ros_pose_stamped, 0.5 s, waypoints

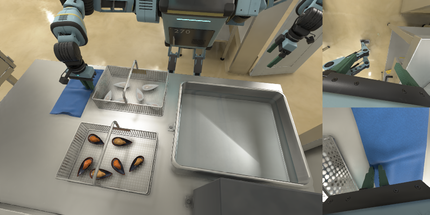R 555 -468 915, 0 0 -100, -1 -100 0, 14. L 265 419 955, -4 -21 -98, 98 -19 0, 110. Camera 987 -37 1514, -52 -9 -85, -15 99 -1
right_pose: {position: {x: 0.5549, y: -0.4683, z: 0.9153}, orientation: {x: 1.000, y: -0.003, z: 0.001, w: 0.000}}
right_gripper: {position: 0.0135}
left_pose: {position: {x: 0.2651, y: 0.4190, z: 0.9555}, orientation: {x: 0.766, y: 0.633, z: -0.082, w: 0.071}}
left_gripper: {position: 0.1100}

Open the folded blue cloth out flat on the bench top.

right_pose: {position: {x: 0.5549, y: -0.4738, z: 0.9177}, orientation: {x: 1.000, y: -0.003, z: 0.002, w: 0.000}}
right_gripper: {position: 0.0000}
